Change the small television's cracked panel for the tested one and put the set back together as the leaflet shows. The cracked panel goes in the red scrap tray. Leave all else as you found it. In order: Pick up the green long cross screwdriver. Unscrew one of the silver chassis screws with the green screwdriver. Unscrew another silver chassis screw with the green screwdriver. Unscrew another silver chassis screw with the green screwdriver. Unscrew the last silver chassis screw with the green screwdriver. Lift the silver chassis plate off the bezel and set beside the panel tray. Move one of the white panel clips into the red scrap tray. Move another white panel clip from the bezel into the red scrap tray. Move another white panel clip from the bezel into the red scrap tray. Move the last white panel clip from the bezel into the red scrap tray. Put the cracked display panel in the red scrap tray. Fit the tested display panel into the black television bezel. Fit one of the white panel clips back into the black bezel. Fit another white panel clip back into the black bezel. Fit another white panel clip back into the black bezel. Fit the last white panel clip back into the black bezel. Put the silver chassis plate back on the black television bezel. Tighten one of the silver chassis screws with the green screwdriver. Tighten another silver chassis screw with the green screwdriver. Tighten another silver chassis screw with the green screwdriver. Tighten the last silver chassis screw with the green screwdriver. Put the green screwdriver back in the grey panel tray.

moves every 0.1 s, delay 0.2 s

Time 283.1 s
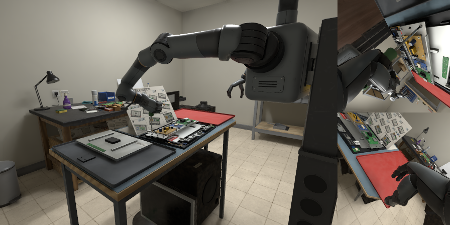C512 R625543594499600499403499523063t516507623i527586625m506586625r484586621e691466522 L486546503562522575435462565000t523465594i525458569m506461566r487464560e495475434

hold
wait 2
L499499501500495500500
L497499504500489500500
L494500505500484500500
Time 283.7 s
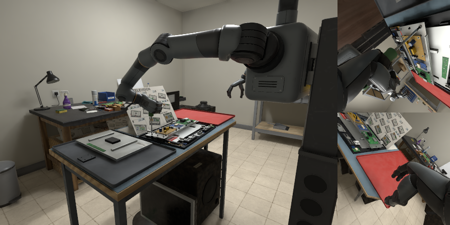C512 R625543594499600499403499523063t516507623i527586625m506586625r484586621e691466522 L486546503562522576434462565000t523465594i525458569m506461566r487464560e495475434

L492500504500482500500
L492500504500481500500
L492499505500481500500
L492500504500481500500
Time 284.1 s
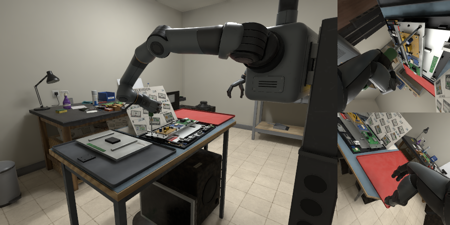C512 R625543594499600499403499523063t516507623i527586625m506586625r484586621e691466522 L482546506541521588420462547000t523465594i525458569m506461566r487464560e492470428

L492501502500481500500
L492501501500482500500
L491501501500482500500
L491501501500481500500
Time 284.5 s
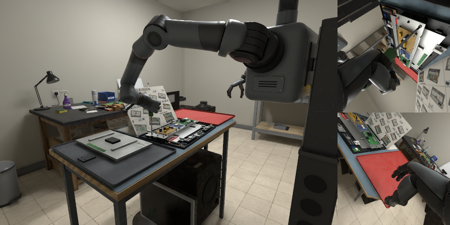C512 R625543594499600499403499522063t516507623i527586625m506586625r484586621e691466522 L478546508514522597410462522000t523465594i525458569m506461566r487464560e490463420

L491502500500481500500
L492502499500481500500
L492502500500481500500
L491502499501482500500
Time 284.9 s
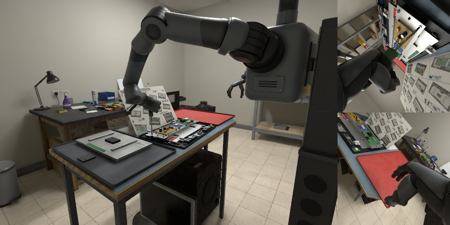C512 R625543594499600499403499523063t516507623i527586625m506586625r484586621e691466522 L473546508486522597408462496000t523465594i525458569m506461566r487464560e489459413

L491502498501482500500
L491502497501481500500
L492501497501481500500
L492501496501481500500
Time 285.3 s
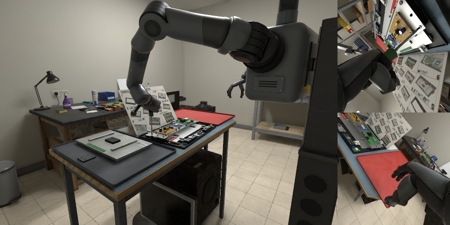C512 R625543594499600499403499523063t516507623i527586625m506586625r484586621e691466522 L468546507460523589413462470000t523465594i525458569m506461566r487464560e489458406

L492501497501482500500
L493501496501484500500
L494501496502485501500e497533472
L494501496502486501500
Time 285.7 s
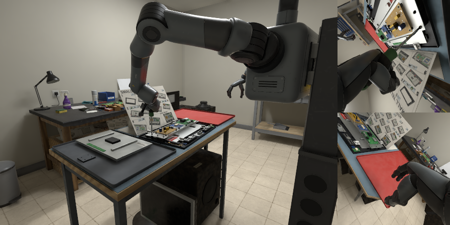C512 R625543594499600499403499522063t516507623i527586625m506586625r484586621e691466522 L464546505437523574424462447000t523465594i525458569m506461566r487464560e487462397

L494500496501488500500
L494500496502489501500
L495500496502488501500
L495499496501485501500
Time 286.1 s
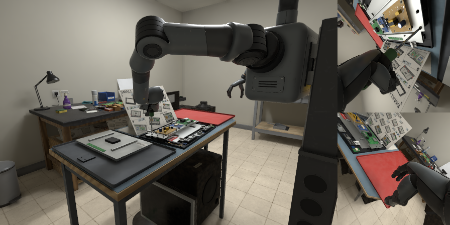C512 R624543594499600499403499522063t516507623i527586625m506586625r484586621e691466522 L461546503424523560436462434000t523465594i525458569m506461566r487464560e487473387

L494500495501482501500
L493500494501481501500
L494500493500480501500
L495500492500480501500
